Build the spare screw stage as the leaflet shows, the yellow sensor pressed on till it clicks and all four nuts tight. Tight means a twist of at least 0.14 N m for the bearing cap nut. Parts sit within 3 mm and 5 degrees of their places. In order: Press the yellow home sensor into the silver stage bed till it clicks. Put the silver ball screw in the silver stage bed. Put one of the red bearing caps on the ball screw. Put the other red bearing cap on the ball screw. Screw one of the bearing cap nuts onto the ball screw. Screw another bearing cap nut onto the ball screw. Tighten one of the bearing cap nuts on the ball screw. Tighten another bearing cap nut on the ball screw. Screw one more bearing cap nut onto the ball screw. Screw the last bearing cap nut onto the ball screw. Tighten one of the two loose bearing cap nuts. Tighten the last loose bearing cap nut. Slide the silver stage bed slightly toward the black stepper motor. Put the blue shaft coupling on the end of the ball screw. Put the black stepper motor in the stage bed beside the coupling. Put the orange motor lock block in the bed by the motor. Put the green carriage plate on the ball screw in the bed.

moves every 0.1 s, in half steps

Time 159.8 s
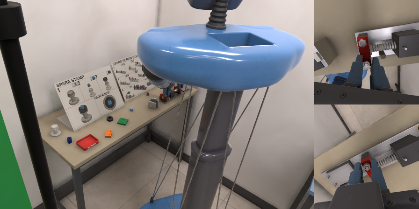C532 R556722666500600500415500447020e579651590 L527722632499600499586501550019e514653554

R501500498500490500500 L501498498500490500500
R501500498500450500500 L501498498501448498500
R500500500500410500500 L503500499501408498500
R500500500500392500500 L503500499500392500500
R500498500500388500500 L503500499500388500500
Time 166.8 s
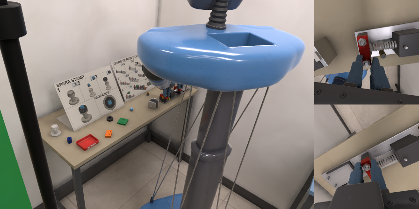C532 R556722666500600500415500448019e579651590 L528723631499600500586501550019e514654553

R501500498500490500500 L500498500500492500500
R501500498500450500500 L500498500500452500500
R500498500500410500500 L500498500501408498500
R500498500500390500500 L500500500501388498500
R500500500500386500500 L500500500500386500500
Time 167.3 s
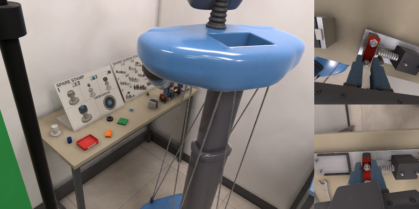C532 R556722666500600500457500410019e579651590 L528722632500600500545500589019e514654554

R501500498500386500500 L500498500500386500500
R501498498500386500500 L501500498500386500500
R501500498500386500500 L501500498498386499500
R500500500500384500500 L503498499500386500500
R500500500500384500500 L500498500500386500500
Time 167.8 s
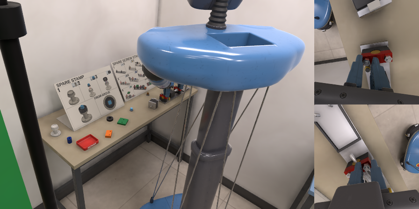C532 R556722666500600500551500414019e580652590 L528722632500600499451501587019e514653554

R500498500500386500500 L501502498500386500500
R500498500500386500500 L500500500500386500500
R500498500500386500500 L500500500500386500500
R501500498500386500500 L500498500500384500500
R501500498498386499500 L500498500500384500500
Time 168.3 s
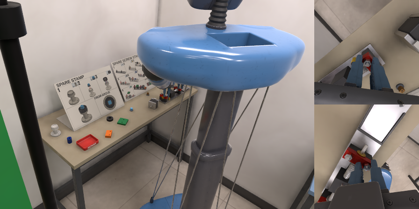C532 R556722666500600500599500517019e580652590 L528722632500600500401500485019e514653554

R500500500500386500500 L500500500501386498500
R498498499500386500500 L500500500501386498500
R501498498501386498500 L501498498500386500500
R500498500500386500500 L501498498500386500500
R500500500500386500500 L500500500500386500500
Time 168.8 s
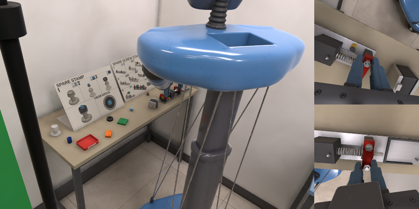C532 R556722666500600499531501595019e579651590 L528722632501600501467501406019e514655553

R500498500500384500500 L500500500500386500500
R501500498500386500500 L500500500500386500500
R500500500500386500500 L499500497500386500500
R500500500500386500500 L498498499500386500500
R500498500502394501500 L500500500500394500500
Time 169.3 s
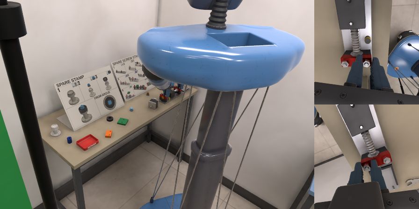C532 R556722666500600500430501571019e579651590 L528722632500600501568501427019e514654553

R501498498502434501500 L500500500500434500500
R501500498500476500500 L501498498500476500500
L500498500
L500500500
hold
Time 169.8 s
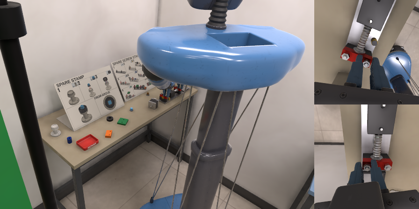C532 R556722666500600500412500547019e580652590 L528722632500600500587501451019e514654553

R500498500500500500481 L500498500500500500481
hold
hold
hold
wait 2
R500500500500508500500 L501500498500508500500
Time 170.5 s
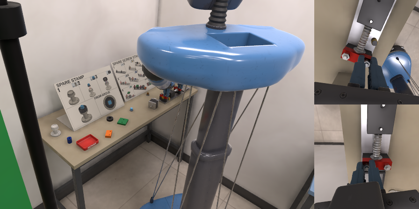C532 R556722666500600500412500547012e580652590 L528722632500600500587501451012e514654553

R500500500500550500500 L501500498500550500500
R500500500500592500500 L501500498500592500500
R500500500500610500500 L500500500500610500500
R500500500500614500500 L500500500500614500500
R500500500500614500500 L500500500500614500500
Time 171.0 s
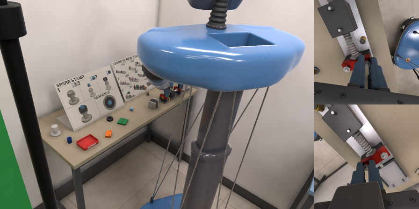C532 R556722666500600500472500596012e579651590 L528722632500600501525501403012e514654553

R500500500500614500500 L500500500500614500500
R500500500500614500500 L500500500500614500500
R500500500500614500500 L499500502500614500500
R500500500500614500500 L499500502500614500500
R500500500500616500500 L501500503500614500500
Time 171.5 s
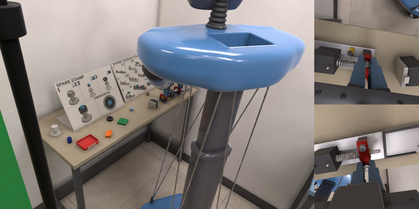C532 R556722666500600500572500569012e579651590 L528722631500600500426500433012e514654553

R500500500500616500500 L501500503501616498500
R498500499500614500500 L501500503501614498500
R498500499499614502500 L501500503502614501500
R498500499499614502500 L503500503502614501500
R500500500500614500500 L503500503501614498500
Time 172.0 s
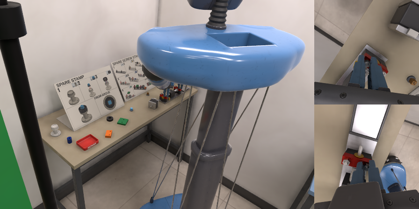C532 R556722666500600500594500467012e580651590 L528723631500600499406500534012e514654554

R500500500500614500500 L503500503501614498500
R498500499500614500500 L503500503501616498500
R498500499500614500500 L504500501500616500500
R498500499500614500500 L504500501500614500500
R500500500500614500500 L504500501501614498500
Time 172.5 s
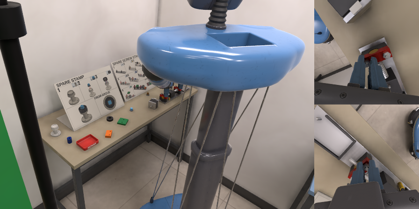C532 R556722666500600500515500401012e579651590 L527723631499600499487501599012e514653554

R500500500502614501500 L504500501501614498500
R500500500502614501500 L504500499501616498500
R500500500500614500500 L504500499500616500500
R500500500500608500500 L504500499500606500500
R500500500500566500500 L504500499500566500500
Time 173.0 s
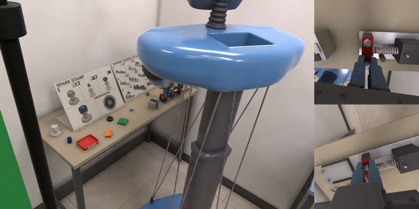C532 R556722666500600500420500439012e579652590 L527723632499600500581501559012e514653554

R500500500500522500500
hold
L503500499501500498500
hold
hold
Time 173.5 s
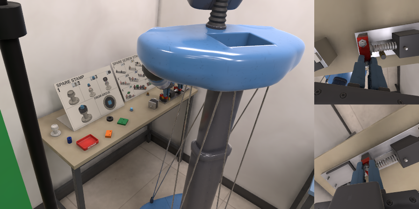C532 R556722666501600500415500447012e579651590 L527723632499600500586501550012e514654553

R500500500502500501510 L503500499498500499510
R500500500502500501507 L503500499498500499507
hold
L503500499500498500500
hold
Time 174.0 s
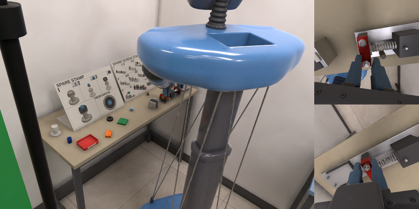C532 R556722666500600501415501447021e579652590 L528723632499600500586501550020e514653554

hold
R501500498500492500500 L501500498500492500500
R501500498500452500500 L501500498500452500500
R500498500500408500500 L500500500500408500500
R500498500498390499500 L500500500500390500500
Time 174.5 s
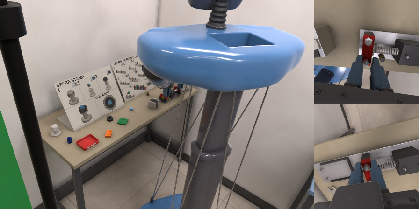C532 R556722666500600501439501421019e580652590 L528723632499600499563501578019e514653554

R500500500498386499500 L500498500500386500500
R500500500500386500500 L498500499500386500500
R500498500500386500500 L500500500500386500500
R501498498500386500500 L501500498500386500500
R498500499500386500500 L501500498500384500500
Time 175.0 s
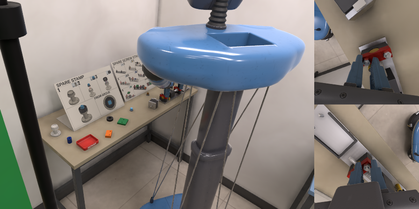C532 R557722666500600500542500409019e580652590 L528723632500600499461501592019e514653554

R498500499500386500500 L501500498500384500500
R500498500500386500500 L500500500500386500500
R501500498500386500500 L500500500500386500500
R501500498500386500500 L498500499500386500500
R500498500500384500500 L499500497500386500500
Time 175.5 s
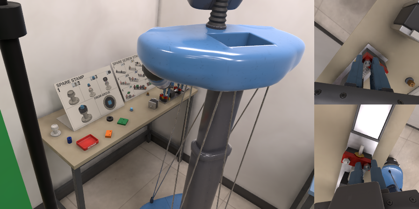C532 R556723666500600500600500495019e580652590 L528723632500600500400500507019e514654554

R500498500500384500500 L501500498500386500500
R500500500500386500500 L500500500501384498500
R500500500501386498500 L500500500501386498500
R500498500501386498500 L500500500500386500500
R501498498500386500500 L501500498500386500500
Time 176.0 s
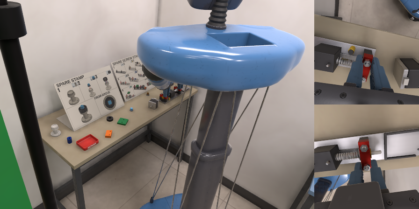C532 R556722666500600500550500586019e579652590 L528723632500600501448501415019e514654553

R500500500500386500500 L503500499500386500500
R500500500500386500500 L502500501500386500500
R500498500500386500500 L500500500500384500500
R500498500500384500500 L500500500501384498500
R500500500500386500500 L500500500500386500500
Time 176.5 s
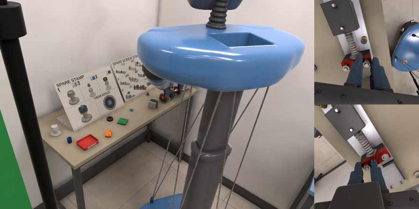C532 R556722666500600500446500584019e579651590 L528723632500600501552500414019e514654553

R500500500500394500500 L500500500500394500500
R500500500500434500500 L502500501502434501500
R500500500500476500500
hold
L500500500500500500500
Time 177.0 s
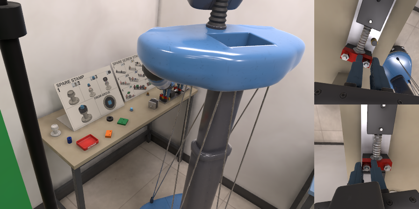C532 R556722666500600500412500547019e579651590 L528723632499600501587501451019e514654553

hold
R501500498500502500481 L500500500500500500481
hold
hold
hold
L501500498
